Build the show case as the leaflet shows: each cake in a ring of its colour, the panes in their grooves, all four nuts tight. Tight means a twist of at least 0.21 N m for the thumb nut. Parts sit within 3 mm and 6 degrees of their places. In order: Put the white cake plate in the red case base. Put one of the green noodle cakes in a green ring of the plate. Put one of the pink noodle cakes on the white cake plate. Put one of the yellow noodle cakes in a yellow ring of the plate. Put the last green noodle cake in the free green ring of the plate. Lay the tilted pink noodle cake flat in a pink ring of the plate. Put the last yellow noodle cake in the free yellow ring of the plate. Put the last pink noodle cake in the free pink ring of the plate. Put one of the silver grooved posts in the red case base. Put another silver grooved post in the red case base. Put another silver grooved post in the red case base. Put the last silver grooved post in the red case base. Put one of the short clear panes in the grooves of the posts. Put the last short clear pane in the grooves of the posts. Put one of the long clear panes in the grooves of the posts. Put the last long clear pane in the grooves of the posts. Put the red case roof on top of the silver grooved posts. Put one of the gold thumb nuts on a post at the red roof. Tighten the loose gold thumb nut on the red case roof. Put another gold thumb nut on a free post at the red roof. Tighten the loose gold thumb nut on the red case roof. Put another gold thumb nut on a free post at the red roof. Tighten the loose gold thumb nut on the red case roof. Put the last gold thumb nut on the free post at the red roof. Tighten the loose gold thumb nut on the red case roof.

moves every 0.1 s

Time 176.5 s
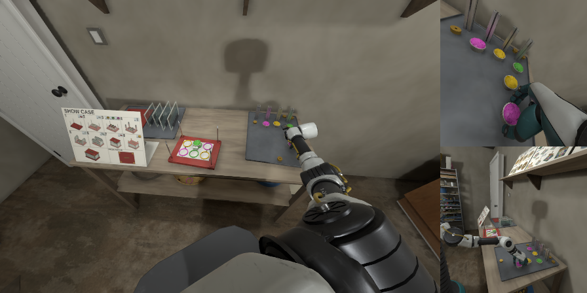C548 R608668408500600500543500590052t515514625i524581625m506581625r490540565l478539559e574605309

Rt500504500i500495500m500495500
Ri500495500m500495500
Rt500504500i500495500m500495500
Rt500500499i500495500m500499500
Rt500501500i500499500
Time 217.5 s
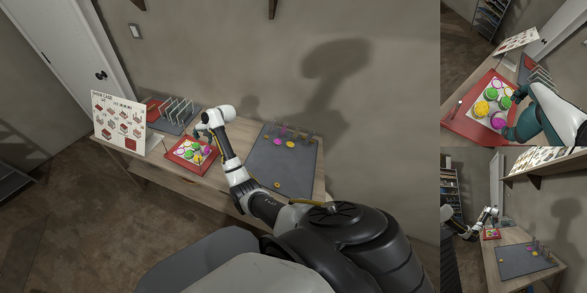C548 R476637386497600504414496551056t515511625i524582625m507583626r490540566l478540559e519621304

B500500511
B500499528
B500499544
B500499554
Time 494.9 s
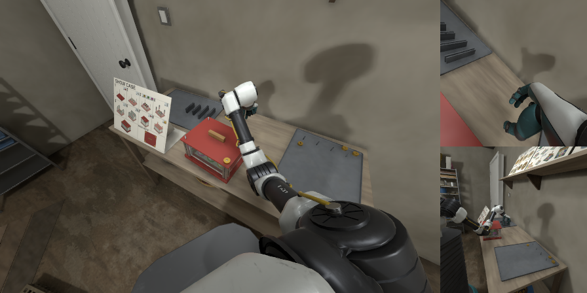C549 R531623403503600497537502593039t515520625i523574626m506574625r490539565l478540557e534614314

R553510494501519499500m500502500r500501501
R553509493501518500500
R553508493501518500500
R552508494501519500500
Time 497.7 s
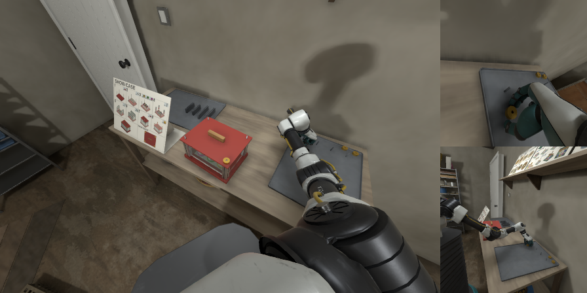C549 R613657394500600500598500518034t515523624i524571625m506572625r490540566l479539559e573606309

Rt500503500i500496500m500496500
R499498499
Ri500495500m500496500
Rt500503500i500496500m500496500
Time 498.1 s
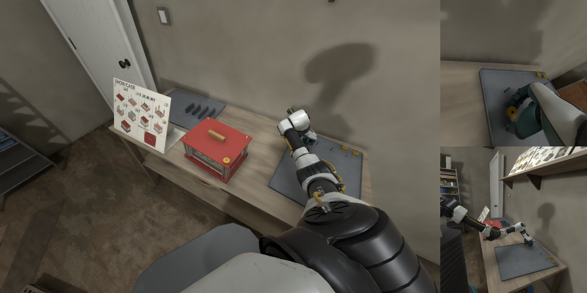C549 R613657394500600500598500518027t515526624i524567625m506568625r490540567l478539560e573606309

Rt500503500i500496500
Ri500495500m500496500
Rt500503500i499500500m500496500
Rt500499500i500501500
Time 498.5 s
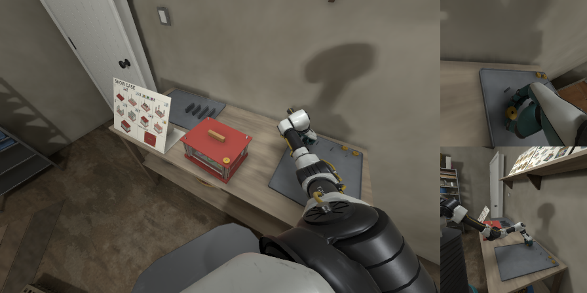C549 R613657394500600500598500518023t515527624i524565626m506564625r490540567l478539560e573606309

Rt500502500i500498500m500501500r500500499
Rt500506499i500495499m500499499r500500497l501500498
Rt500505499i500496499m500500499l501500497
Rt500505499m500498499r500500497
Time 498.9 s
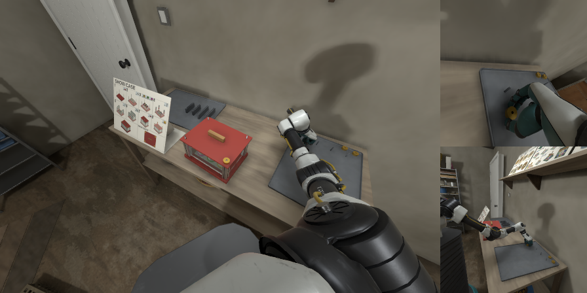C549 R613657394500600500598500518022t515527624i524564625m506565625r490540564l479539558e573606309

Rm500498500r500500497l500500498
Rt501505499i499496499l500501498
Rr500501498
Rm500498499r500501498l500501498
R500497498
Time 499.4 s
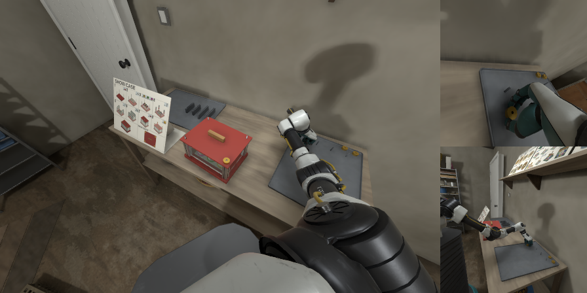C549 R613657394500600500598500518022t515527624i524563625m506564625r490541561l479540555e573606309

Rt501506499r500501498
Rl500500499
hold
hold
R500485499
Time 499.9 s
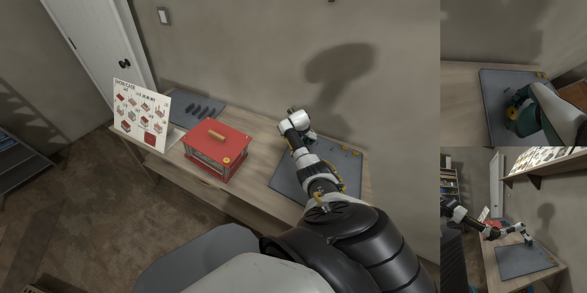C549 R613657394500600500598500518022t515527624i524563625m506564625r490542559l478540554e573606309

R499472499m500498499
R491467500500497499500t501507498m500497499r499500499l500500499
R480472501500492499500
R465476501500487500500l500501499
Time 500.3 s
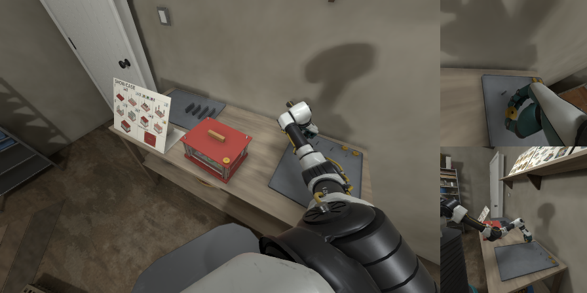C549 R608645395501600500597499525021t515528624i524564625m506564625r490542558l478540553e576604307

R455477501500485500500i499495499r500501499
R448479502500483500500
R445480504499483500500
R444481505499482500500
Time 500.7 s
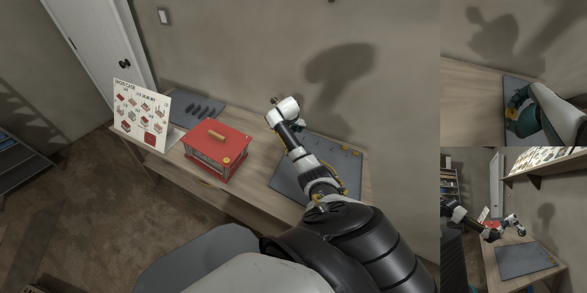C549 R586637396501600500588499547021t515527624i524563626m506564625r490542558l478541552e574608306

R444481505500482500500
R445482505500482500500
R445481505500481500500
R447483505500481500500
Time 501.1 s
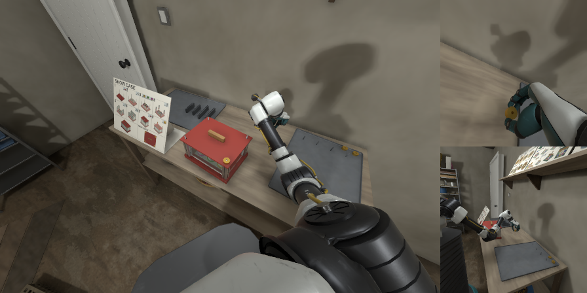C549 R567631399502600500575499566021t515527624i524563626m506564625r490543558l478541552e562613308

R448484505500481501500
R448485505500481501500
R448484505500481501500
R447484504500481500500
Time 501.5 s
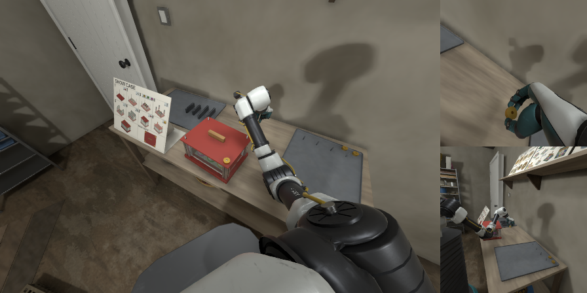C549 R543624401501600500551500586021t515527624i524563626m506564625r490543558l478541552e548615311

R446484503500481500500
R446485503500481501500
R447485503500482501500
R447485503500482501500
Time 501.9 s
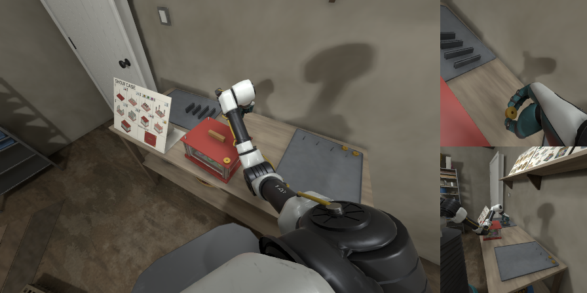C549 R521619403501600500527500596021t515527624i524563626m506564625r490543558l478541552e531614314

R446485503500482501500
R446487503501482501500
R446488502501482500500
R447491502501482500500
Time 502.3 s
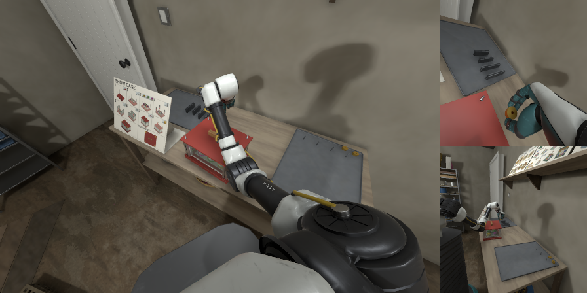C549 R501615405501600500504500600021t515527624i524563626m506564625r490543558l478541552e516610315

R448494503500482501500
R461502503500486501500
R475506502501491501500
R489505500501495501500
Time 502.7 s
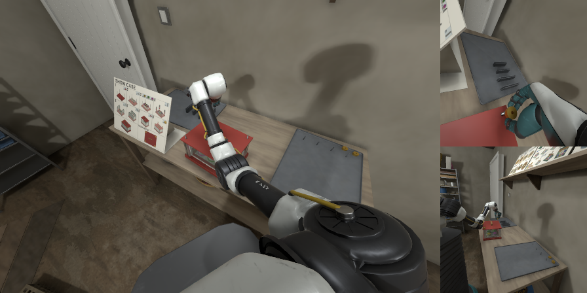C549 R485615407500600500484500599021t515527624i524563626m506564625r490543558l478541552e508606315

hold
R500498499500500500500
hold
hold
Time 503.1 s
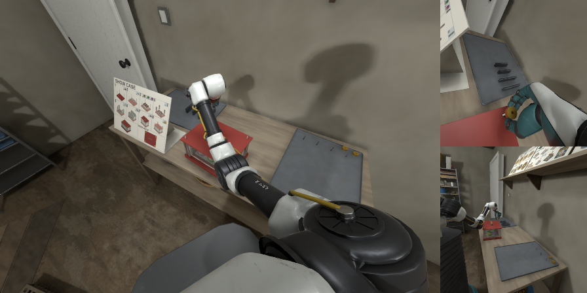C549 R484616407500600500482500598021t515527624i524563626m506564625r490543558l478541552e507606315

R500498498
hold
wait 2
R499499499
R498500498
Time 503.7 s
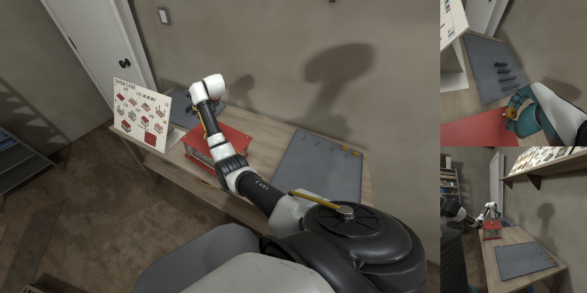C549 R484616407500600500482500598021t515527624i524563626m506564625r490543558l478541552e507606315

R498502498500500499500
R498503498
R499503499
R500503498
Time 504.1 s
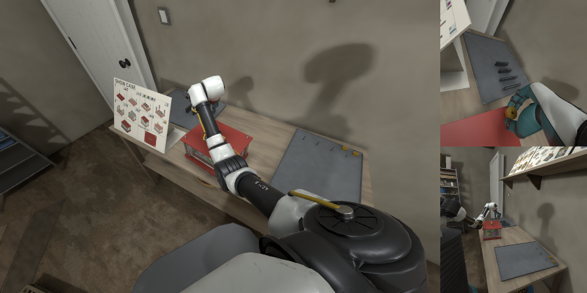C549 R483618407500600500482500598021t515527624i524563626m506564625r490543558l478541552e507606315

R500503498
R500498499
hold
hold
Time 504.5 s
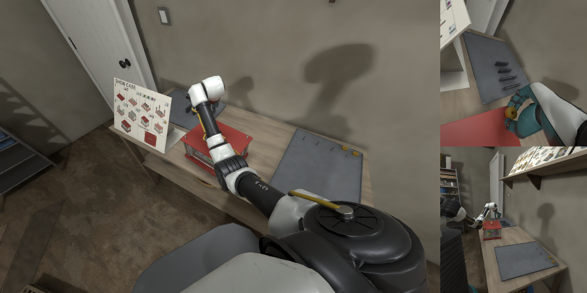C549 R484618407500600500482500598021t515527624i524563626m506564625r490543558l478541552e507606315

hold
hold
hold
R499495498
R499493498500500501500
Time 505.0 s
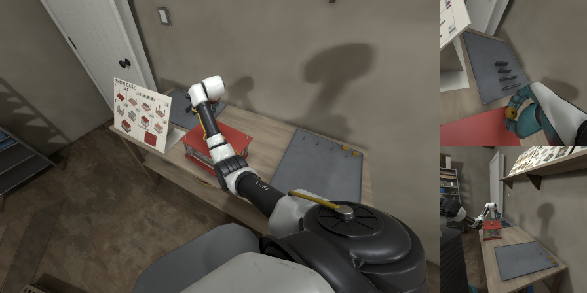C549 R484618407500600500482500598021t515527624i524563626m506564625r490543558l478541552e507606315

R499493499
R500495499
hold
hold
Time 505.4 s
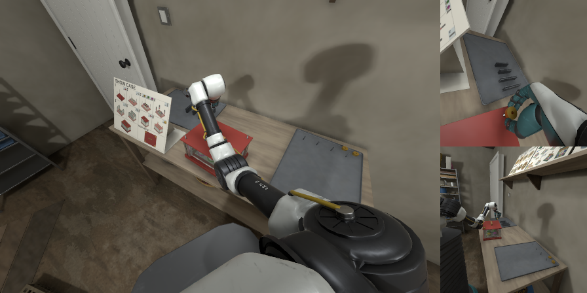C549 R483616407499600500482500598021t515527624i524563626m506564625r490543558l478541552e507606315

hold
R500499499
R500501499500500499500
R500504499
R499504499
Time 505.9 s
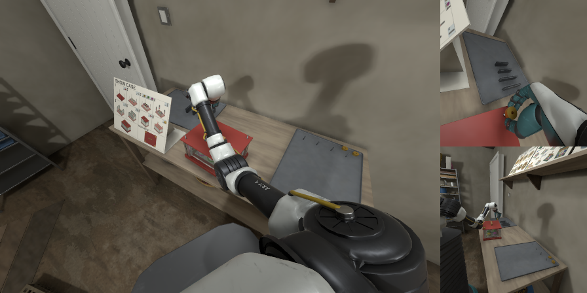C549 R484618407500600500482500598021t515527624i524563626m506564625r490543558l478541552e507606315

R499504498
R499504498
R499498499
hold
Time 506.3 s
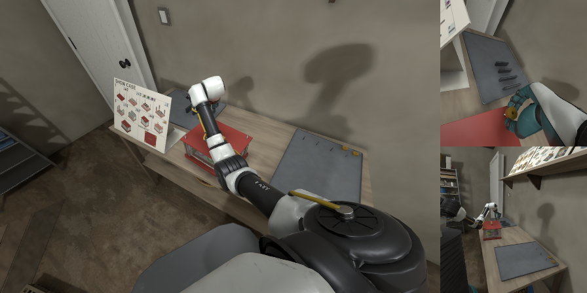C549 R483618407500600500482500598021t515527624i524563626m506564625r490543558l478541552e507606315

hold
hold
hold
hold
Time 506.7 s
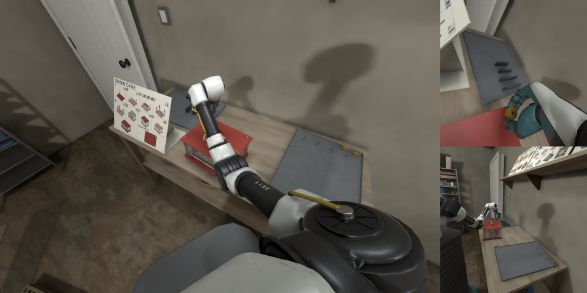C549 R483618407500600500482500598021t515527624i524563626m506564625r490543558l478541552e507606315

R500498498
hold
R500495498
R500492497
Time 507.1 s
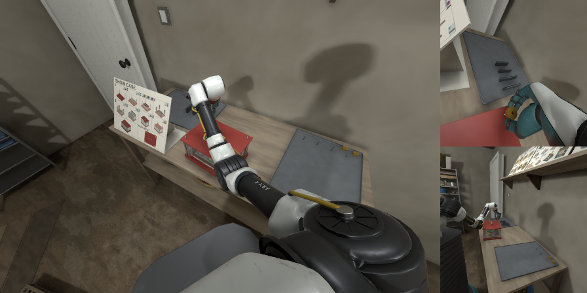C549 R484617407500600500482500598021t515527624i524563626m506564625r490543558l478541552e507606315

R500491497
hold
hold
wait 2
R499499499
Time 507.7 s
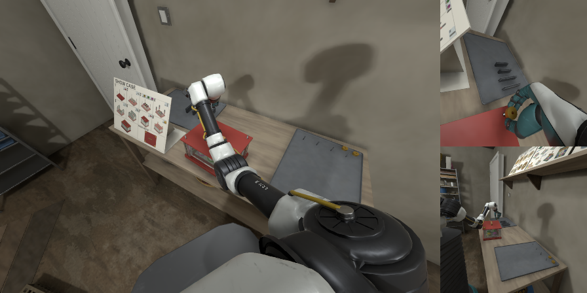C549 R484616406500600500482500598021t515527624i524563626m506564625r490543558l478541552e507606315

R499500499
R499502499501500501500
R499503499
R500504498
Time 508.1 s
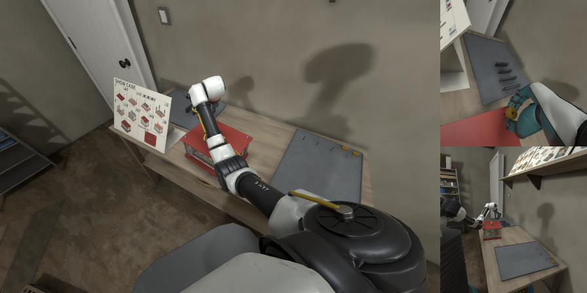C549 R483618407499600501482499598021t515527624i524563626m506564625r490543558l478541552e507606315

R500503498
R500504498
R500506498
R500497498
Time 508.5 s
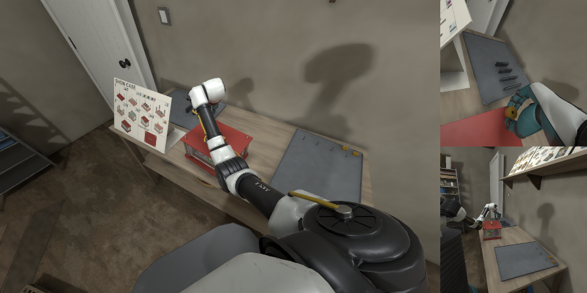C549 R483620407499600501482499598021t515528624i524564626m506564625r490543558l478541552e507607314

R500494498
hold
hold
hold
Rt499506499
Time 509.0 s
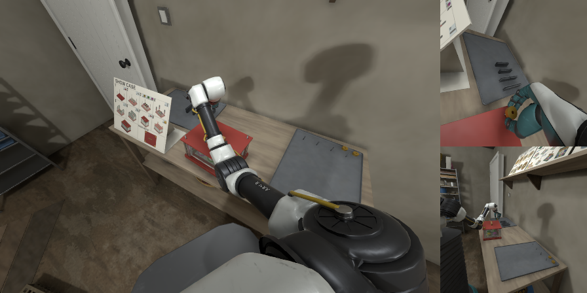C549 R483618407499600501482499598021t516528624i524564626m506564625r490543558l478541552e507607314

hold
R500495498499500499500
R501491497
hold
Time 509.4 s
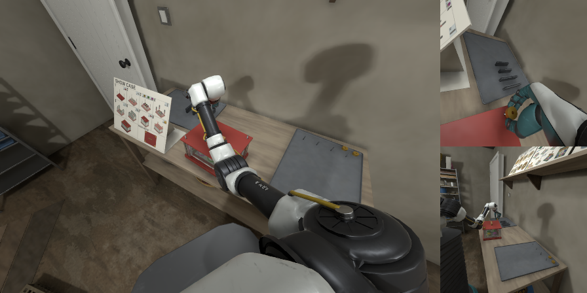C549 R484617406500600500482500598021t514528624i524563626m506564625r490543558l478541552e507606315

hold
R500497499
Rt502507499
hold
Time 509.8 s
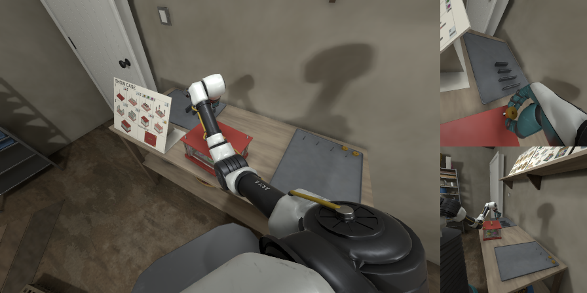C549 R484616406500600500482500598021t514527624i524563626m506564625r490543558l478541552e507606315

hold
R499499499
R499501499
R498502499
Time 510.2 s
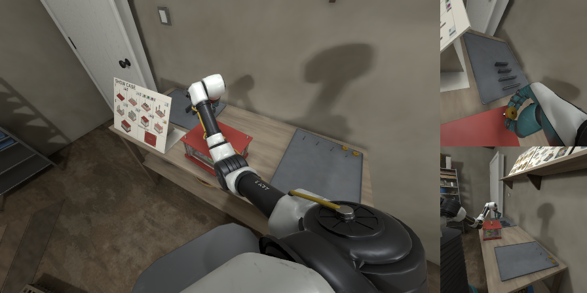C549 R484617406500600500482500598021t515527624i524563626m506564625r490543558l478541552e507606315

R499503499
R499503499
R500504498
R499504498
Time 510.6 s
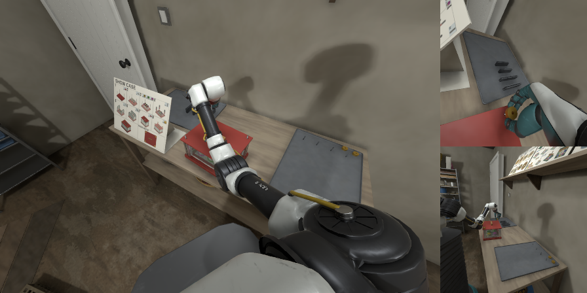C549 R484618407500600500482500598021t515527624i524563626m506564624r490543558l478541552e507606315

R499498499m500499500
hold
hold
R500498498
